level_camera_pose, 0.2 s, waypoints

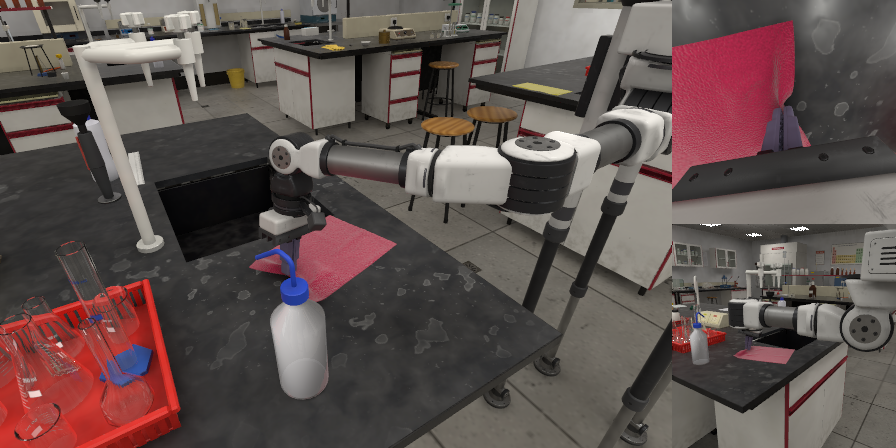R -103 456 577, -11 99 -12, -65 -17 -74, 2. Camera 481, -1 53 85, 100 3 0
R474614394489599488435483426002

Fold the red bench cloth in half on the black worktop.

R475613395482596480437473428000
